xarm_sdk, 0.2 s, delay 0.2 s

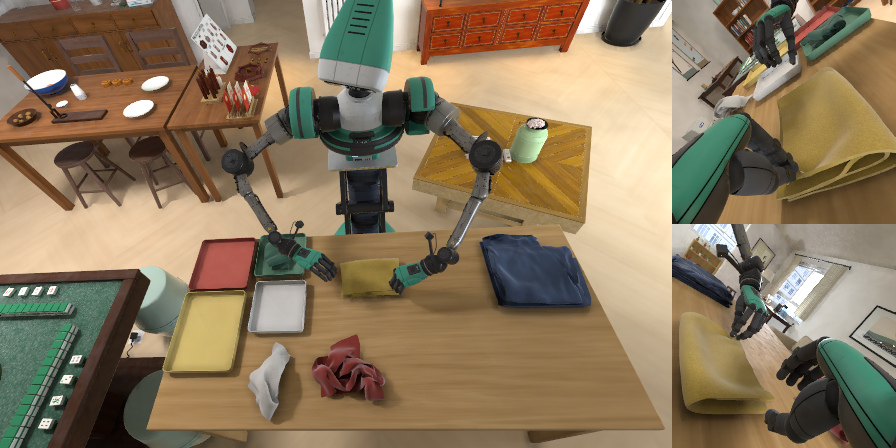R 488 -144 85, 30 51 -81, 40 70 59, 37, tips 15 21 124, 21 72 125, 4 73 126, -13 73 122, -28 75 109. L 521 98 39, 4 -27 -96, -16 95 -27, 0, tips 15 -43 125, 22 -47 125, 4 -53 126, -13 -47 122, -27 -49 109. Base. Camera 1064 -18 1108, -61 -8 -79, -1 100 -9
right.set_servo_cartesian([487.9, -144.0, 85.5, 143.7, 0.2, 149.9])
right.set_gripper_position(325)
right.move_thumb(15.1, 20.8, 124.5)
right.move_index(21.2, 72.2, 125.3)
right.move_middle(4.4, 72.9, 125.5)
right.move_ring(-12.8, 73.2, 121.5)
right.move_little(-27.5, 75.0, 108.9)
left.set_servo_cartesian([521.5, 98.3, 39.5, -164.2, -0.2, -170.4])
left.set_gripper_position(0)
left.move_thumb(14.8, -42.6, 125.2)
left.move_index(21.8, -47.0, 124.6)
left.move_middle(4.1, -52.6, 126.1)
left.move_ring(-12.7, -47.2, 121.7)
left.move_little(-27.1, -48.9, 109.4)
base.move(0.0, 0.0, 0.0)

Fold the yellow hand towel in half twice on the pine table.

right.set_servo_cartesian([487.9, -144.1, 85.5, 143.7, 0.3, 149.9])
right.move_thumb(15.1, 20.9, 124.5)
right.move_index(21.1, 72.7, 125.3)
right.move_middle(4.0, 73.7, 126.2)
right.move_ring(-12.8, 73.0, 121.1)
right.move_little(-27.8, 74.4, 109.2)
left.set_servo_cartesian([521.7, 91.8, 41.3, -165.1, 0.0, -170.3])
left.set_gripper_position(285)
left.move_thumb(15.0, -22.5, 123.8)
left.move_index(21.1, -71.1, 125.3)
left.move_middle(4.0, -69.4, 125.3)
left.move_ring(-12.2, -66.8, 121.5)
left.move_little(-28.3, -70.7, 109.5)
base.move(0.1, 0.1, 0.0)
